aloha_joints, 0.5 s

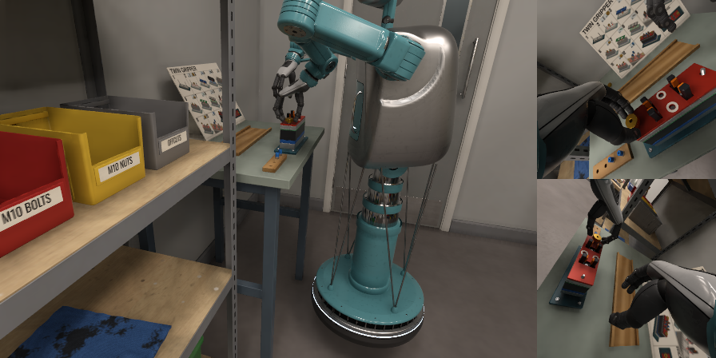R joints 115 62 -102 131 88 -51 16, 411 -151 1015, 0 1 -100, 56 83 1, 52, tips 15 13 125, 24 80 125, 7 80 125. L joints 120 24 -113 141 56 -80 117, 374 61 970, 0 -1 -100, -99 12 0, 30, tips 15 -24 125, 24 -69 125, 7 -69 125. Torso joints 282. Base. Camera 297 1230 1210, 11 -92 -37, -99 -13 3
[2.100, 0.412, -1.972, 2.457, 0.982, -1.388, 2.044, 0.31, 0.015, -0.024, 0.125, 0.024, -0.069, 0.125, 0.007, -0.069, 0.125, 2.004, 1.087, -1.783, 2.288, 1.537, -0.882, 0.275, 0.54, 0.015, 0.013, 0.125, 0.024, 0.080, 0.125, 0.007, 0.080, 0.125, 0.282, 0.000, 0.000, 0.000]

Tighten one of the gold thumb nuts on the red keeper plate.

[2.024, 0.217, -1.881, 2.308, 1.242, -1.703, 2.514, 0.30, 0.015, -0.025, 0.124, 0.024, -0.069, 0.125, 0.007, -0.069, 0.125, 2.002, 1.085, -1.795, 2.286, 1.529, -0.870, 0.275, 0.55, 0.015, 0.013, 0.125, 0.024, 0.081, 0.125, 0.007, 0.081, 0.125, 0.285, 0.000, 0.000, 0.000]
